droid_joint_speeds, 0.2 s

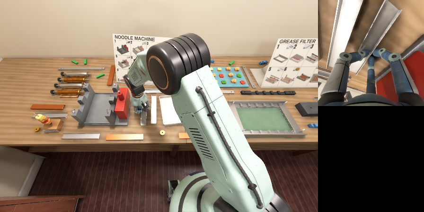R joints -35 48 90 -4 39 -53, 452 318 13, 0 0 -100, -2 100 0, 11, tips 0 -14 146, 11 7 146, -11 7 147. Torso joints 321. Base. Head 0 57. Camera 37 209 696, 54 0 -84, 0 -100 0

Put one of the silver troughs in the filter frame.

[0.01, -0.05, 0.02, 0.01, 0.03, -0.02, 0.96, 0.000, 0.007, 0.000, 0.000, 0.000, 0.000, 0.000, 0.000, 0.000, 0.000, 0.000, 0.000, 0.00, 0.00, 0.00]
